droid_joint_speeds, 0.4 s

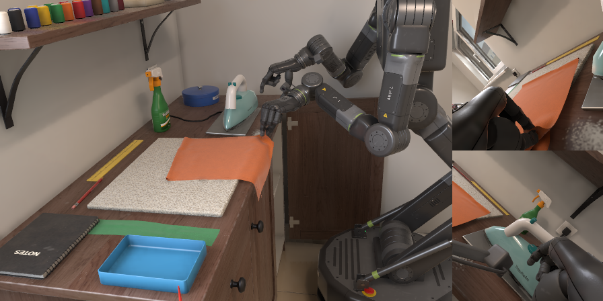R joints 28 24 -51 131 -4 -81 45, 424 -34 901, 36 11 -93, 89 26 38, 42, tips 15 8 125, 15 86 125, 6 44 74, -10 40 66, -21 39 60. L joints 6 6 -37 114 -61 -97 67, 420 190 833, 35 38 -86, -59 -63 -51, 0, tips 15 -37 125, 17 -50 125, 6 -45 63, -10 -42 56, -22 -42 51. Torso joints 288. Camera 195 1443 1301, 25 -89 -38, -97 -24 -7

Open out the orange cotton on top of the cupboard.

[-0.17, -0.28, -0.30, -0.14, -0.61, 0.04, 0.15, 0.51, 0.000, 0.000, 0.000, 0.000, 0.003, 0.000, 0.000, 0.000, 0.000, 0.000, 0.000, 0.000, 0.000, 0.000, 0.000, 0.23, 0.26, 0.46, 0.35, 0.76, 0.09, -0.58, 1.00, 0.000, 0.000, 0.000, 0.000, 0.000, 0.000, 0.000, 0.000, 0.000, 0.000, 0.000, 0.000, 0.000, 0.000, 0.000, -0.001]
